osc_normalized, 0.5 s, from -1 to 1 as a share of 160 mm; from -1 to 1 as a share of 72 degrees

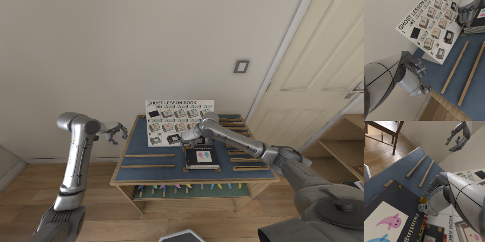R 554 -140 867, 7 -4 -100, 17 98 -3, 10, tips 16 33 134, 17 70 135, 7 49 69, -11 47 61. L 617 224 954, 0 0 -100, -74 67 0, 33, tips 15 -26 135, 26 -75 135, 7 -75 136, -11 -43 71. Base. Head -12 41. Camera 137 -17 1464, 73 -15 -66, -20 -98 0

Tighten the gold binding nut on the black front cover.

[-0.001, 0.004, -0.004, 0.006, -0.003, -0.129, 1.00, 0.001, 0.006, -0.004, 0.001, -0.015, -0.006, 0.000, 0.000, -0.006, -0.002, 0.002, -0.008, -0.002, 0.000, 0.001, 0.000, 0.000, 0.000, 0.37, 0.000, 0.000, 0.000, 0.000, 0.000, 0.000, 0.000, 0.000, 0.000, 0.000, 0.000, 0.000, 0.000, 0.000, 0.000, 0.000, 0.000]
